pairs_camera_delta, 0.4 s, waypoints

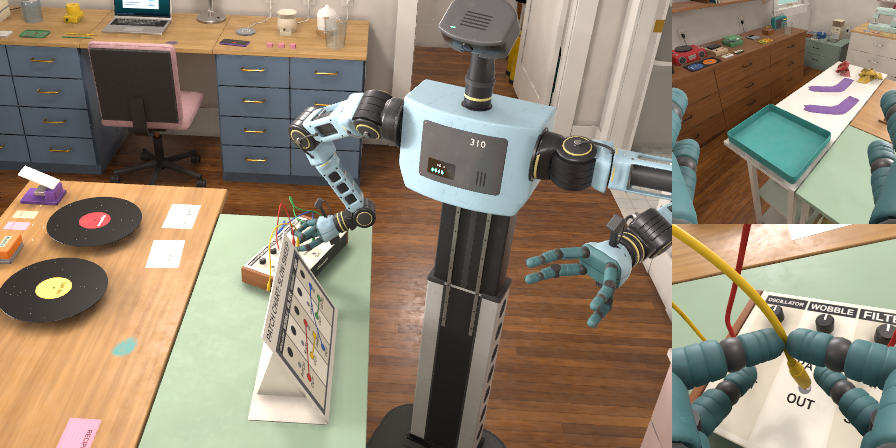R -118 47 2211, -91 36 23, 9 -37 92, 0, tips 19 -7 110, 19 9 110, -19 28 131, -19 -26 131. L 368 108 1219, -82 42 -40, -57 -46 68, 112, tips 19 66 131, 19 -66 131, -19 -66 131, -19 66 131. Base. Camera 1374, 2 -84 -54

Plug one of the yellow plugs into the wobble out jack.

R: position x=-4 y=+7 z=+4 rotation rx=-1.6 ry=-0.3 rz=+0.4 thumb thumb_x=+0 thumb_y=+5 thumb_z=-3 index index_x=+0 index_y=-6 index_z=-4 middle middle_x=+0 middle_y=+0 middle_z=+0 ring ring_x=+0 ring_y=+0 ring_z=+0 | L: position x=+0 y=+0 z=+0 rotation rx=+0.1 ry=+0.0 rz=+0.0 | base forward=+0 left=+0 turn_left=+0.0
